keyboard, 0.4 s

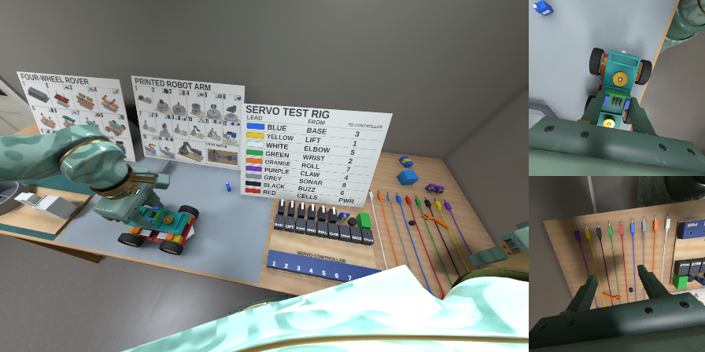R 479 392 87, 0 100 0, -100 0 6, 71. L -282 407 200, 0 100 0, -18 0 -98, 43. Base. Camera 537, 0 78 62, 100 0 0

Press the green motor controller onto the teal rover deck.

L> a1 f9 w1 x9
